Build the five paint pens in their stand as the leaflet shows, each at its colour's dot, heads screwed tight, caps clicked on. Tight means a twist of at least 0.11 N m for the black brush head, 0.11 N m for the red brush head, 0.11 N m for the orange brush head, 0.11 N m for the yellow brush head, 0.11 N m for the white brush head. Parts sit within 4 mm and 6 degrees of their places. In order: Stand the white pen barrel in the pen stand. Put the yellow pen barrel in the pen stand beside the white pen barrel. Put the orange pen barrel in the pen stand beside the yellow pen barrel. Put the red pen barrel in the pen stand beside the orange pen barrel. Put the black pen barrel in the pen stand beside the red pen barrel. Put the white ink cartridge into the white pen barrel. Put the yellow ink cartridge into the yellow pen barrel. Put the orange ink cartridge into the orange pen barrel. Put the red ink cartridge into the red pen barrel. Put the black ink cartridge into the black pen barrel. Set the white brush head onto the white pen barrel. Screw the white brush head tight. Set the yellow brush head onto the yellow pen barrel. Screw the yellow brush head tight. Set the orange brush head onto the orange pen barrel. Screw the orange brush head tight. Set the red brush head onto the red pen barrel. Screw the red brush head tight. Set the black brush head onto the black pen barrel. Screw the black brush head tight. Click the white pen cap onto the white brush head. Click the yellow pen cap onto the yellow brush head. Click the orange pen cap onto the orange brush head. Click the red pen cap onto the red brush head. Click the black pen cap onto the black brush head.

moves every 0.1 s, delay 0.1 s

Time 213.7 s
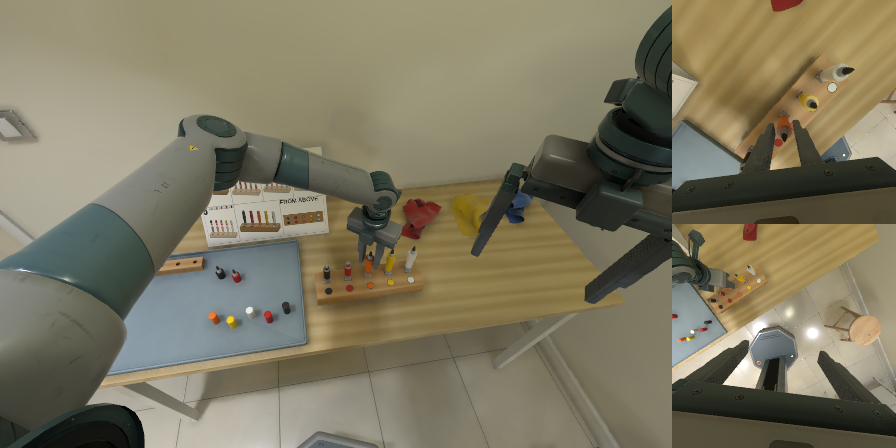C548 R569582304500600499586500450128e649533286 L527673369500600500595500468033e452568350

L499499499500423500500e500505499
L499499499500423500500
L499499498500423500500e502502500
L498499499500422500500
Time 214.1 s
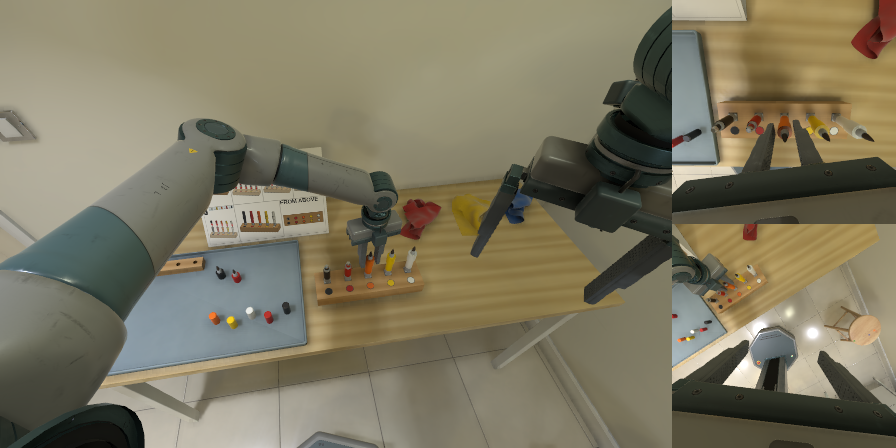C548 R569582304500600499586500450128e649533286 L527673369500600500581500559033e452569350

L499499499500422500500
L498499499500422500500
L498499499500423500500e501506499
L499499500500423500500
